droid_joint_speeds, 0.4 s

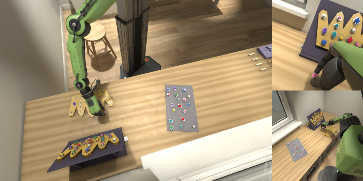R joints -35 61 56 21 91, 276 -641 64, 29 15 -95, 83 -53 17, 4, tips 16 33 124, 16 60 126, 7 44 67, -10 41 60. Torso joints 785. Base. Camera 579 -661 882, -29 30 -91, 71 71 0

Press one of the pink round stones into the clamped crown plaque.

[-0.22, 0.04, -0.30, 0.31, 0.08, 1.00, 0.000, 0.000, 0.000, 0.000, 0.000, 0.000, 0.000, 0.000, 0.000, 0.000, 0.000, 0.000, 0.000, 0.000, 0.000, 0.000]
